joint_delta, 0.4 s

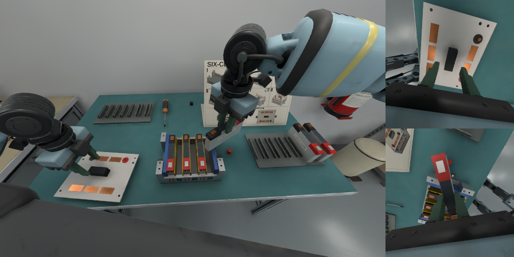R joints 130 20 -92 97 -76 91 -57, 467 -42 191, 0 0 -100, -72 -70 0, 22. L joints 135 88 -111 137 91 -89 144, 323 368 95, -1 -1 -100, 100 8 -1, 46. Torso joints 421. Base. Head 9 48. Camera 185 12 477, 66 11 -74, 16 -99 0

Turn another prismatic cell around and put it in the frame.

R483336536424489511163478 L500501500501500500500500 B500500500
